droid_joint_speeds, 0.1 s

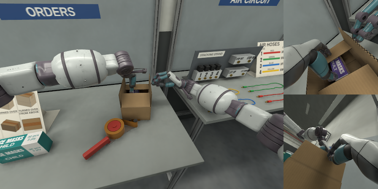R joints 94 38 -73 65 5 69 72, 832 -82 192, 2 95 -32, 0 32 95, 0, tips 21 57 151, 32 67 154, 6 61 153. L joints 119 36 -91 99 54 -72 69, 835 60 148, 0 0 -100, -100 1 0, 84, tips 22 -7 153, 30 -110 155, 6 -112 155. Torso joints 383. Base. Head 0 38. Camera 239 0 566, 79 0 -62, 0 -100 0

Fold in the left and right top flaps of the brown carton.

[0.00, 0.01, 0.00, 0.01, 0.00, 0.00, 0.00, 1.00, 0.000, 0.000, 0.000, 0.000, 0.000, 0.000, 0.000, 0.000, 0.000, 0.06, 0.01, 0.06, 0.04, 0.07, -0.09, -0.03, 0.25, 0.000, 0.016, 0.000, -0.001, -0.017, 0.000, 0.000, -0.019, 0.003, 0.000, 0.000, 0.000, 0.00, 0.00, 0.00]
